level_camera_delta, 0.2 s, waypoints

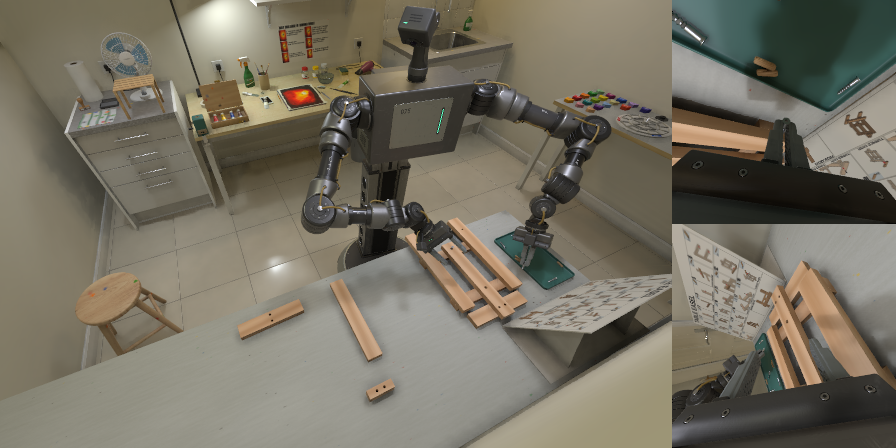R 382 828 632, 74 57 -36, -63 77 -7, 68. L 673 912 661, -11 87 -48, 71 -27 -65, 5. Base. Camera 975, -1 73 69, 100 2 0

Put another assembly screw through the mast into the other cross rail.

R500500500500500500500 L481496489491543488495 B500500500
